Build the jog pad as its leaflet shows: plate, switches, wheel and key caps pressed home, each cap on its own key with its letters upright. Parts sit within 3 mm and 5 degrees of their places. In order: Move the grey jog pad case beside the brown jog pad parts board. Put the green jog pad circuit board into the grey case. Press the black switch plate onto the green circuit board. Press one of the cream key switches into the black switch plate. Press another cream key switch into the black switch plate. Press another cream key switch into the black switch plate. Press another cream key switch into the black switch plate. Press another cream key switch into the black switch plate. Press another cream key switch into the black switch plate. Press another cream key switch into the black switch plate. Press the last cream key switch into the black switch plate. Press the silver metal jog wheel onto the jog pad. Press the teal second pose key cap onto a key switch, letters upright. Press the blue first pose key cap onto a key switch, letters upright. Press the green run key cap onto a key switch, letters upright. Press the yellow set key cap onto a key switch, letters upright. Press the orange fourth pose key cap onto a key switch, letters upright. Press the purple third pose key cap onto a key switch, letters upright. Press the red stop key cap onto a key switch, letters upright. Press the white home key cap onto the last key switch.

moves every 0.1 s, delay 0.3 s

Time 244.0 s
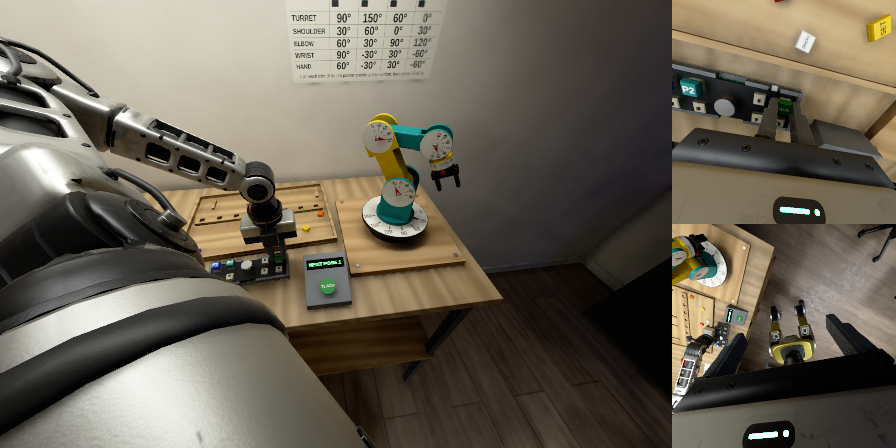C543 R573489288500600500571500430110e560466224 L466612340500600500598500520017e411515320 E545543

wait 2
L500500499500500500510
L500500499500500500505
hold
L500500500
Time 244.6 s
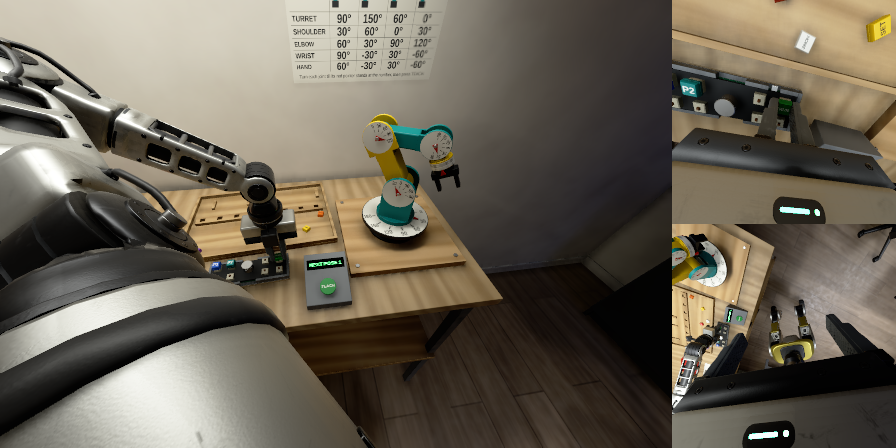C543 R573489288500600500571500430110e560466224 L466612340500600500598500520027e411515320 E545543

L500498501
L500492501
L500486502500499500500
L502482504500497500500
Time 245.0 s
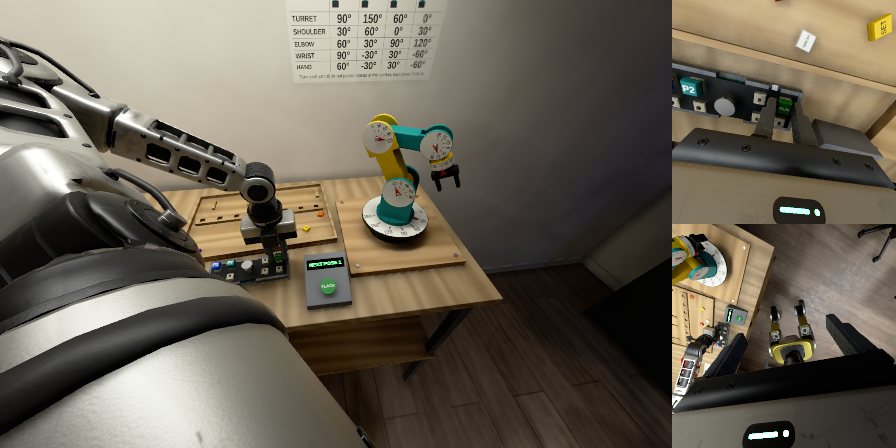C543 R573489288500600500571500430110e560466224 L466612340500600500598500520022e411515320 E545543

L505484510500493500506
L510491521500486500500
L515497532500479500500
L520500543500471500500
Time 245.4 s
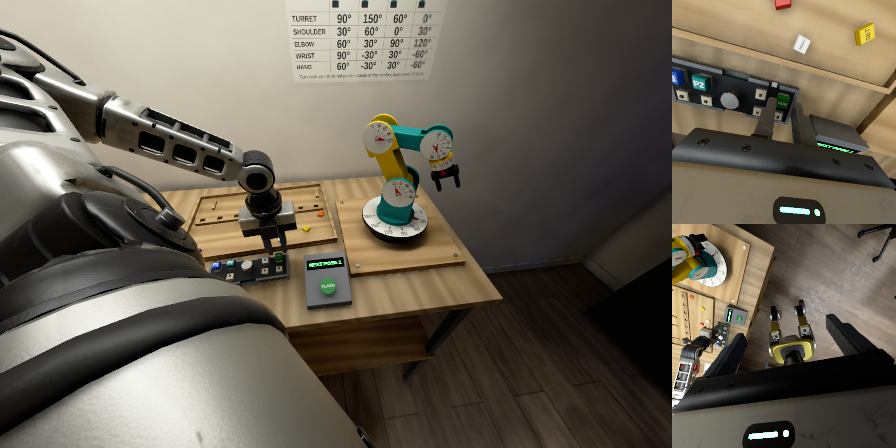C543 R573489288500600500571500430110e560466224 L467606341500600500597500523022e410512319 E545543

L522502548500468500500
L520506545500470501500
L516509536500476501500
L512510524501483500500
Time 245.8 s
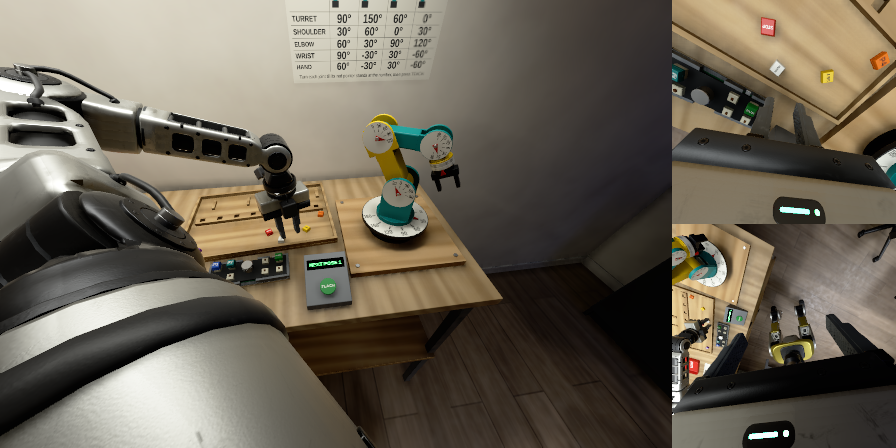C543 R573489288500600500571500430110e560466224 L475605359500600500580500560028e414529326 E545543

L507508513501490500500
L502504505
L501501502
L500500501
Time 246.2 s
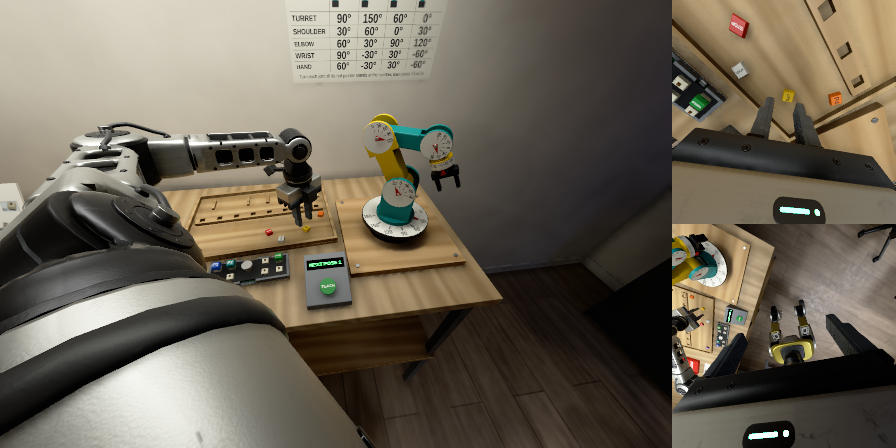C543 R573489288500600500571500430110e560466224 L480608369500600499562500578028e420542330 E545543

hold
L500502500
L500506500
L501511501
L501514501501500500500
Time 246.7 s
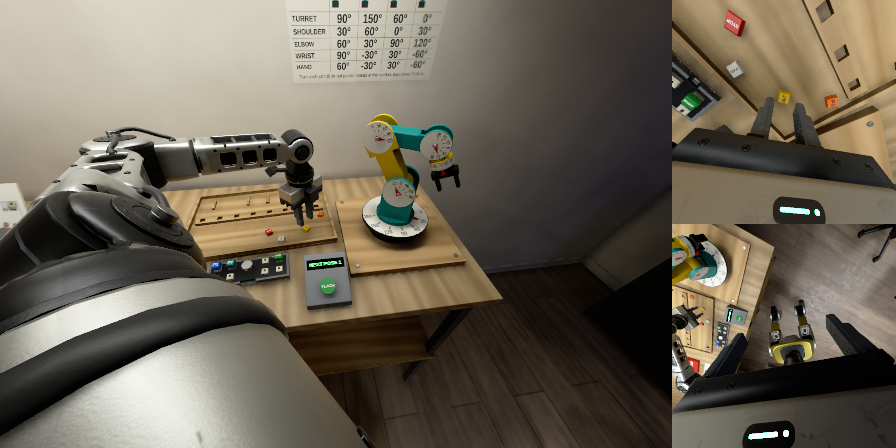C543 R573489288500600500571500430110e560466224 L480609370500600500561500579028e421544331 E545543

L500515500
L499512499
L500509500
L500506500
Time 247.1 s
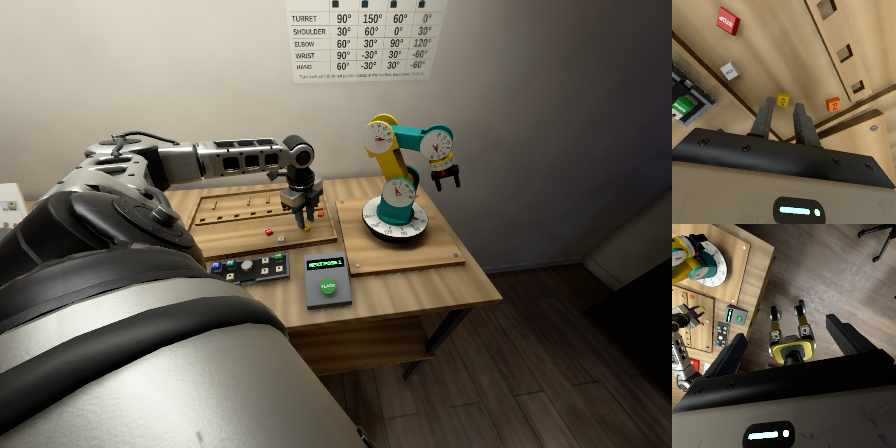C543 R573489288500600500571500430110e560466224 L480614371500600500561500579028e422546331 E545543

L500503500
L500501500
L500500500500500500481
hold
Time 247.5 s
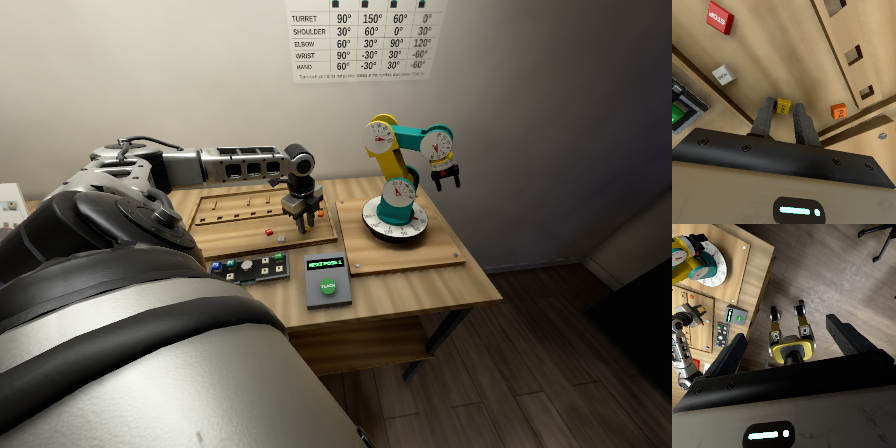C543 R573489288500600500571500430110e560466224 L480617370500600501561500579028e422547331 E545543

L500500500
hold
hold
hold
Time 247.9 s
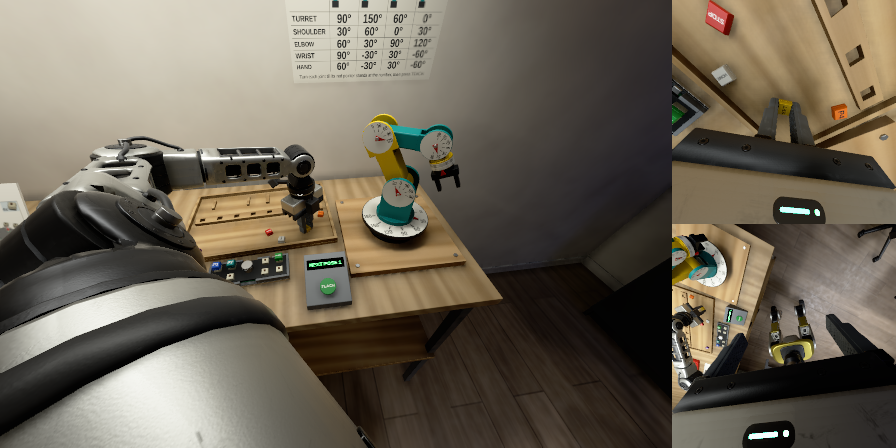C543 R573489288500600500571500430110e560466224 L480617370500600501561500579017e422547331 E545543

L500494500
L500486500500501500500
L499476498500504500500
L497471496500509500500
L493477491500519500500
L490486486499529500500
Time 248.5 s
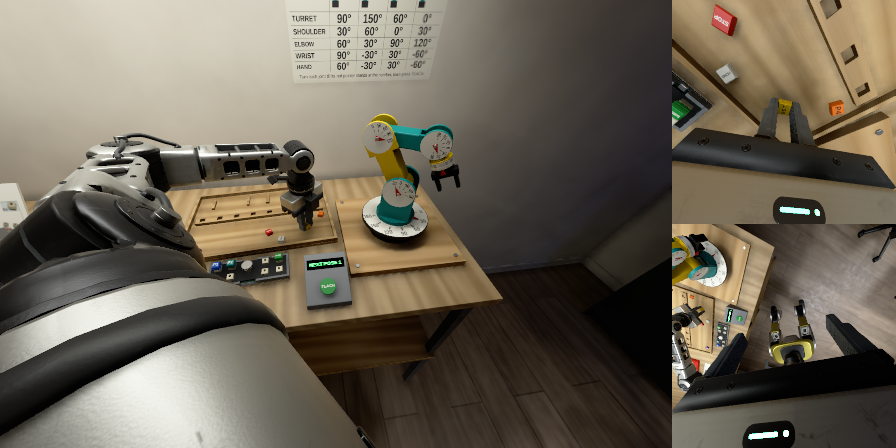C543 R573489288500600500571500430110e560466224 L480612370500600501563500578017e421545330 E545543

L487494481499538500500
L485498479499543500500
L484501478500545500500
L484501478500545500500
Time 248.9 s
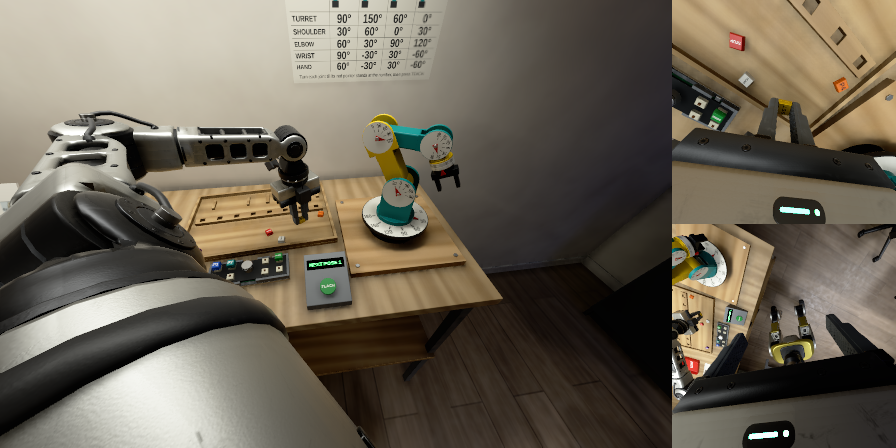C543 R573489288500600500571500430110e560466224 L476605365500600501588500548017e416534328 E545543

L484500478500546500500
L485499478499546500500e493475487
L485500478499546501500
L485500478500546500500
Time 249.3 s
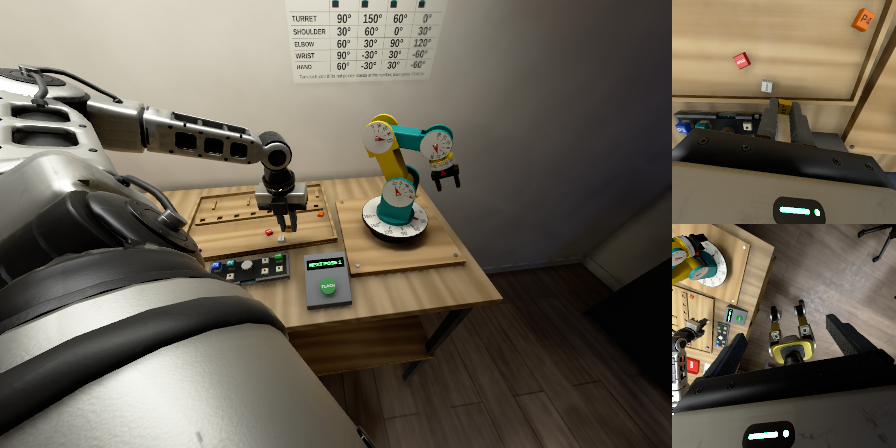C543 R573489288500600500571500430110e560466224 L470605355500600501599500483017e412520323 E545543

L484500478500546500500
L484500478500545500500
L486500481500540500500
L489501484500533500500
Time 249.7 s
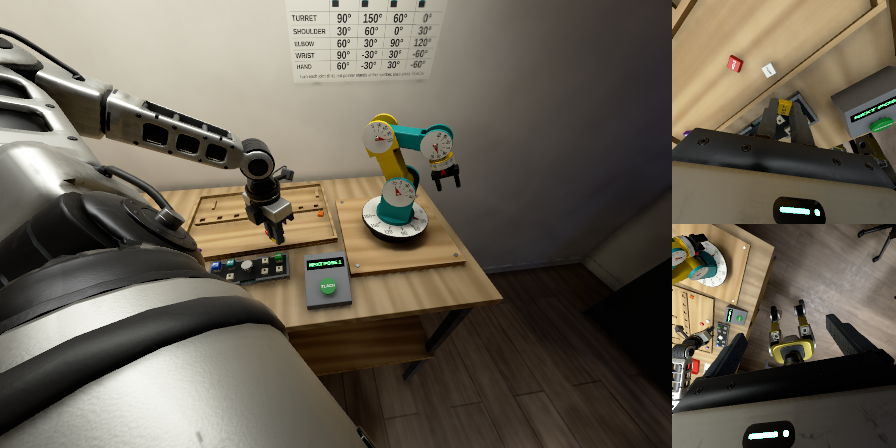C543 R573489288500600500571500430110e560466224 L464605347500600500572500431017e410512319 E545543

L493506489499522501500
L496511494499513501500
L498513498
L499511500
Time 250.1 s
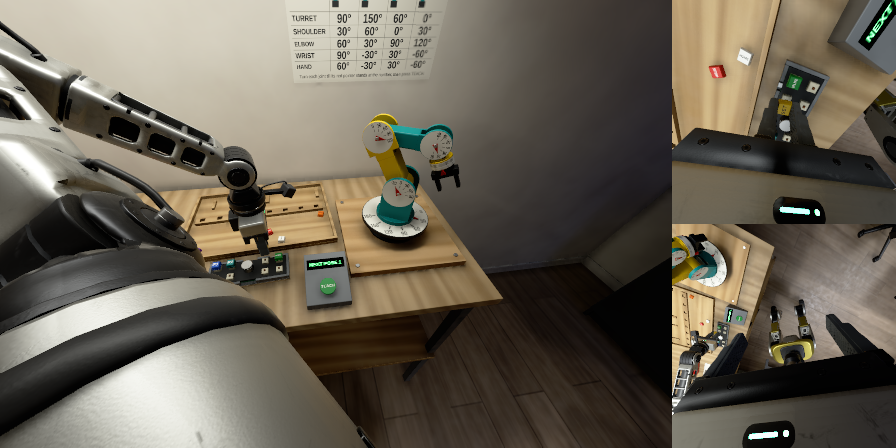C543 R573489288500600500571500430110e560466224 L458606339500600500524500403017e410504313 E545543

L500506500
L500502500501500500500
hold
hold
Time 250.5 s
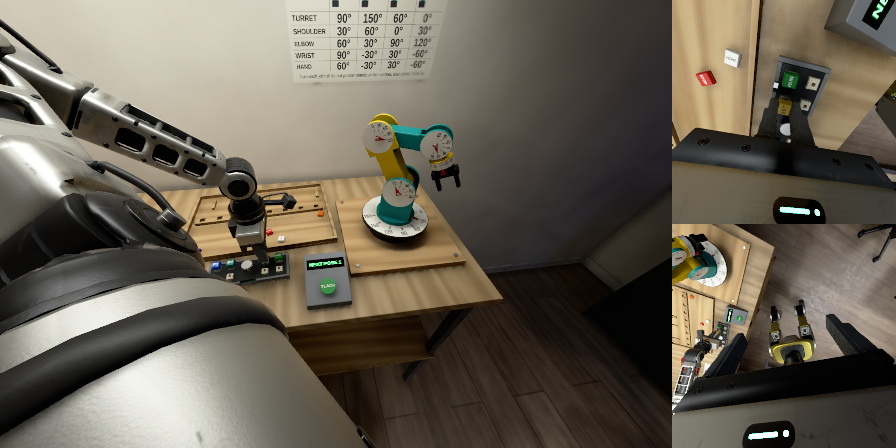C543 R573489288500600500571500430110e560466224 L458610338500600499519499402017e410506315 E545543

L500501500
L500503500
L500504500
L500504500
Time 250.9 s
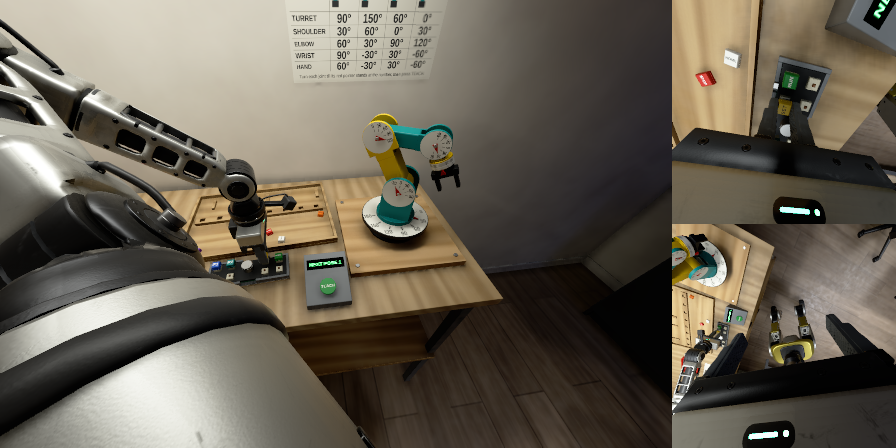C543 R573489288500600500571500430110e560466224 L458610338500600500519500402017e410506315 E545543

L500504500
L500505500
L500505500
L500507500
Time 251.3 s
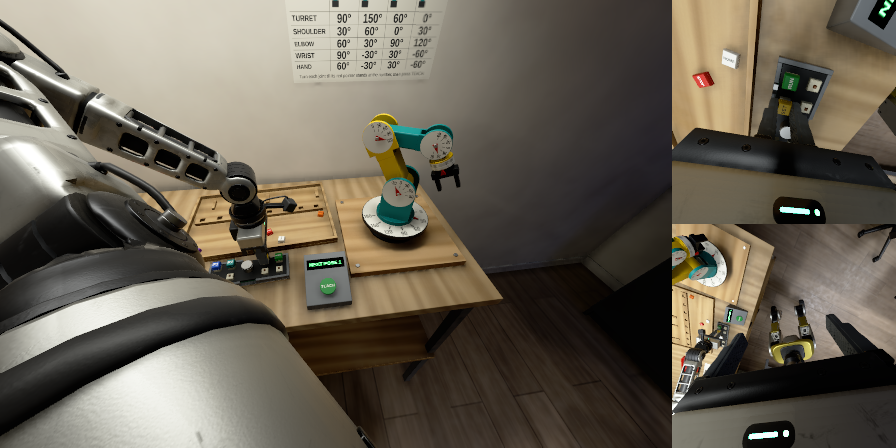C543 R573489288500600500571500430110e560466224 L458612338500600500519500402017e410508316 E545543

L500509500
L500510500
L500511500
L500510500
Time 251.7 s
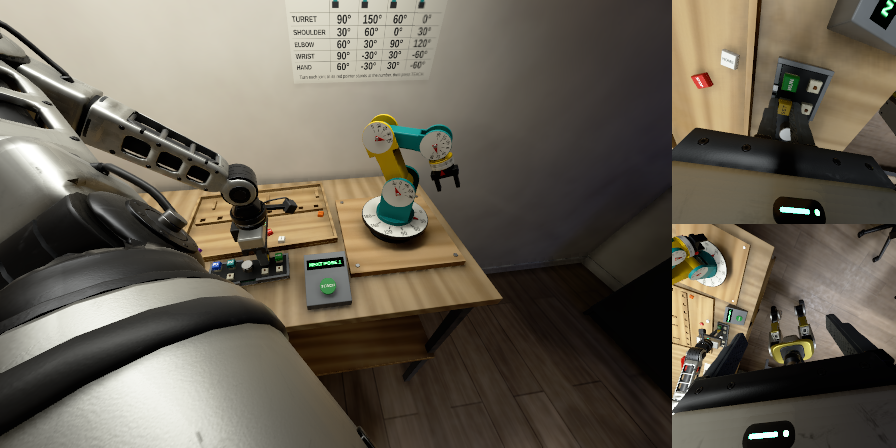C543 R573489288500600500571500430110e560466225 L458612339500600501519501402017e410508317 E545543

L500505500499501499500
L500499500
L500498500
hold
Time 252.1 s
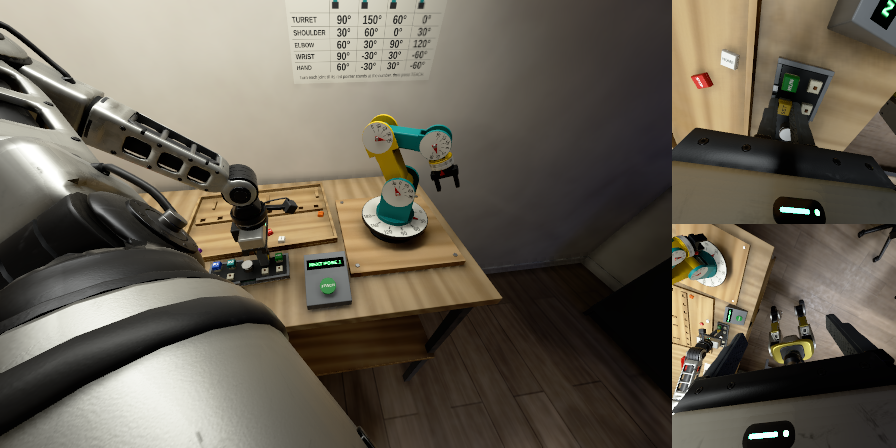C542 R573489288500600500571500430110e560466225 L458612339500600501519501402017e410508317 E545543

hold
L500500500
hold
hold
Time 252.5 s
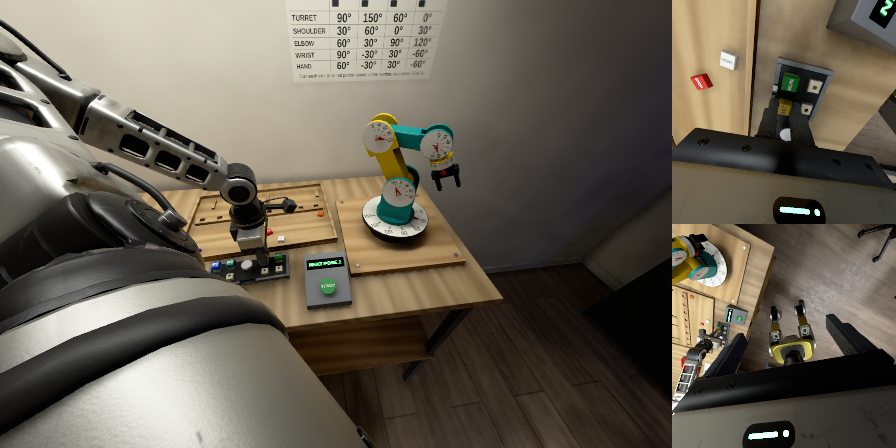C543 R573489288500600500571500430110e560466224 L458612338500600500518500402017e410508316 E545543

hold
L500500499500500500510
L500500499500500500505
L500500500
hold
L500497500
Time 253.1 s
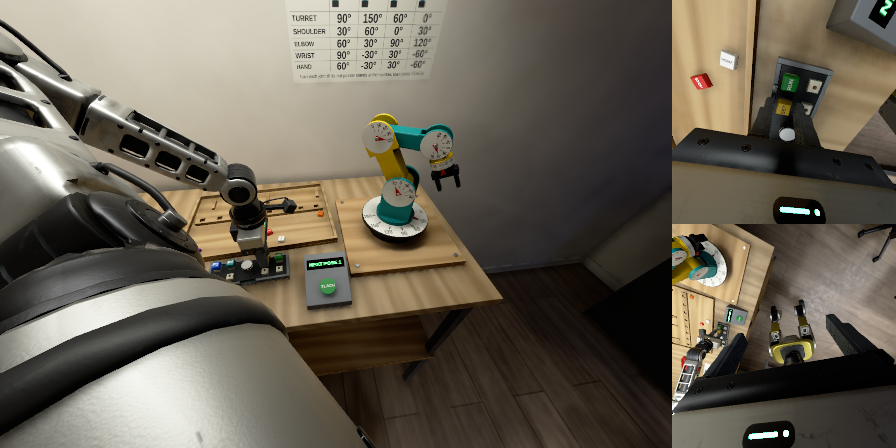C543 R573489288500600500571500430110e560466224 L458612338500600500518500402027e410508316 E545543

L500492500
L501486501
L503482504
L506484510500502500500
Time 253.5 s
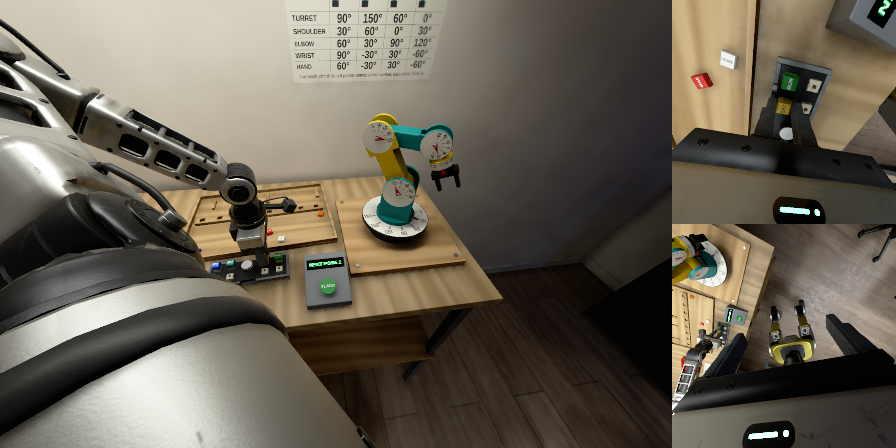C543 R573489288500600500571500430110e560466224 L458611338500600500518500402022e410507316 E545543

L512491519500503500500
L520497529500505500500
L527500539500507500500
L531501546500508500500
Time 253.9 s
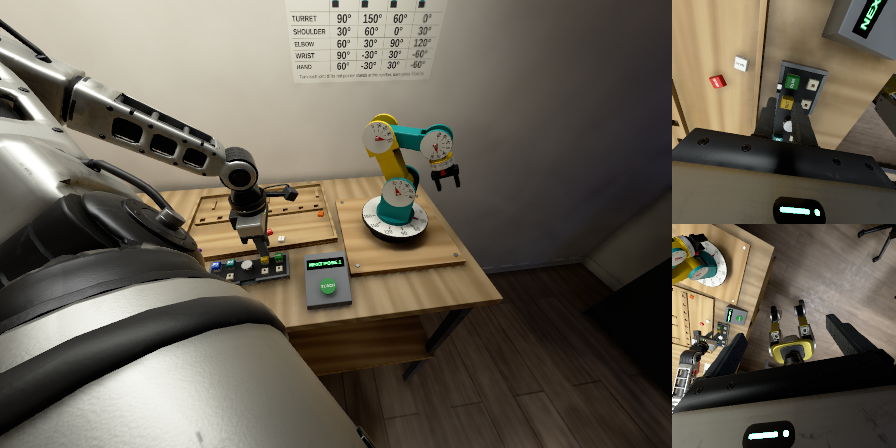C543 R573489288500600500571500430110e560466224 L461605343500600500516500401022e410506315 E545543

L533501549500509500500
L533501550500509500500
L533500551501509500500
L532502548501508501500
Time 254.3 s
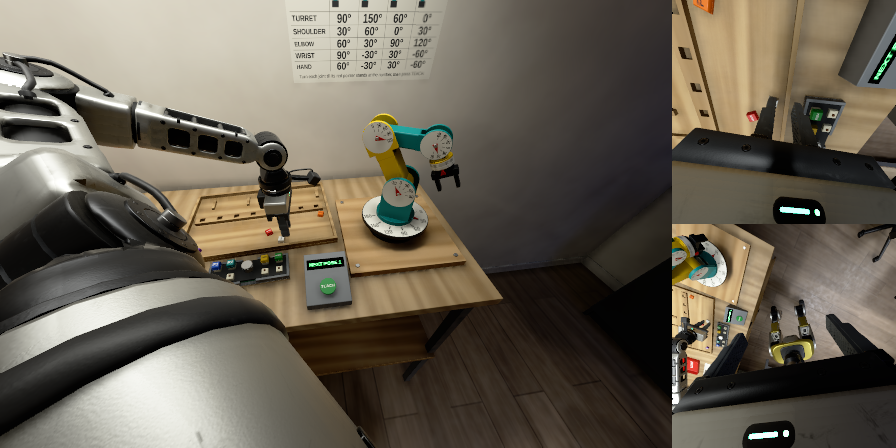C543 R573489288500600500571500430110e560466224 L473605361501600500505500400022e414528326 E545543

L529505541501507501500
L523508532501506500500
L515509522501505500500
L508508514
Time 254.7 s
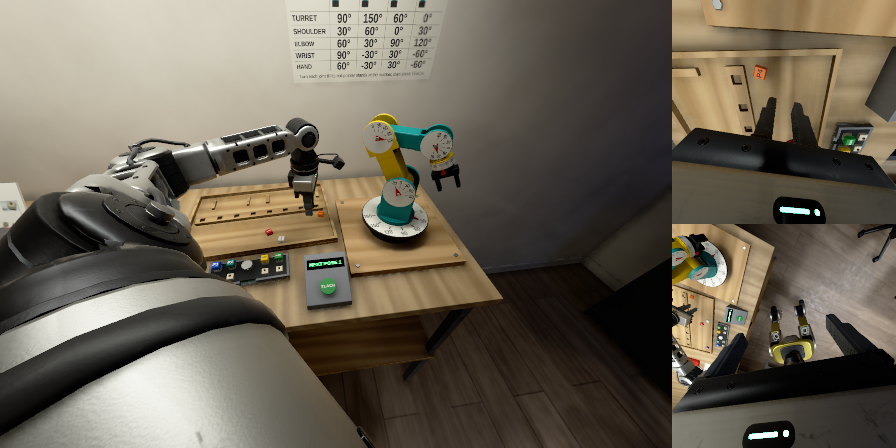C543 R573489288500600500571500430110e560466224 L485605379501600499494499400022e426550333 E545543

hold
hold
hold
hold
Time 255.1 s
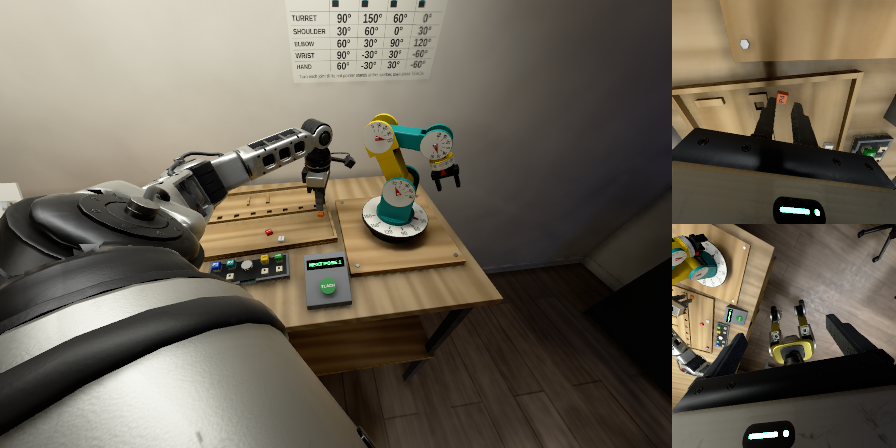C543 R573489288500600500571500430110e560466224 L491609387500600499488499401022e439557337 E545543

L500505501501501500500
L500511501
L500515500
L500515500
